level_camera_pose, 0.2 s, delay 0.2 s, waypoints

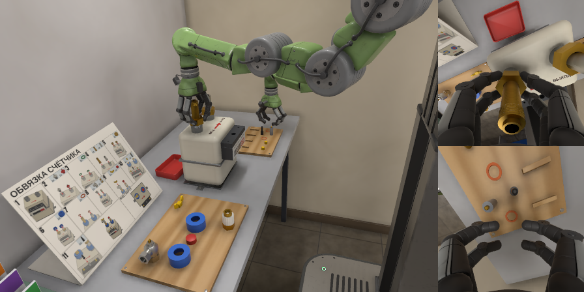R 205 625 1391, 0 100 0, -75 0 66, 33, tips 18 -25 130, 18 24 131, -18 24 130, -18 -24 131. L -110 418 1011, 1 100 0, 72 -1 70, 28, tips 19 22 146, 18 -22 145, -18 -22 145, -18 23 146. Base. Camera 1370, -3 46 89, 100 7 0
R551656598500600500425500566033t500500500i500500500m500500500r500500500 L473604503501600500572499570028t500500500i500500500m500500500r500500500 B500500500

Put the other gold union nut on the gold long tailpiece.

R551656598501600500424500565033 L473604503501600501551499586035t500505500i500495500m500494500r500504500
